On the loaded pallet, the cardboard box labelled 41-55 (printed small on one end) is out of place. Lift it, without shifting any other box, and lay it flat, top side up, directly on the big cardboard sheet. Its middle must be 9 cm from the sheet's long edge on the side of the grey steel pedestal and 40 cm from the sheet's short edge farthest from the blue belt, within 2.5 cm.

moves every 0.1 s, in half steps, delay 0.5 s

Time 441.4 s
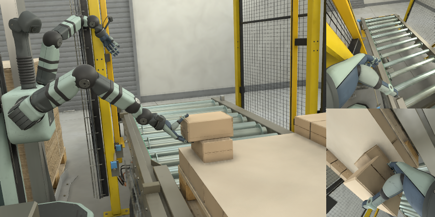C512 R521594583597484518516599503081t513485600i517599598m503592604r489592601e426529549 L435511721569570485521461410081t513510603i518411604m503411605r489410602e365493658

Rt501527503i500486505m500490501r500494502
Rt502544500i500478506m500485502r501491502
Rt501541499i500480505m501484502r501490502
Rm501483502r501490502
hold
Rm500483501
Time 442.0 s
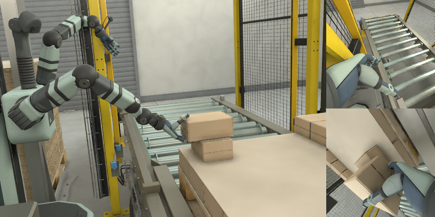C512 R521594583597484518516599503081t513488602i517598599m503593603r489593601e426529549 L434510721569570485521461410081t513510603i518411604m503411605r489410602e365493658

Rt500534498
hold
hold
R500498502
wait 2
Rt499535498i499485503
hold
R498496500
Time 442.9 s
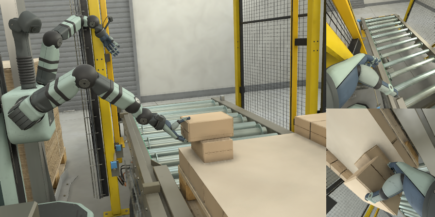C512 R522594583597485518515599502081t514498604i518591601m503591604r490591601e426529550 L434511721569570485521461410081t513510603i518411604m503411605r489410602e365493658

R498492500
R498488500e500502490
R498484500501500496500e501506484
R498476500503500494500e499502486
R498466502503500493500
R499458496502500490500t499533498i500484505m501479502
R500450480502500488500
R500458457504500489500
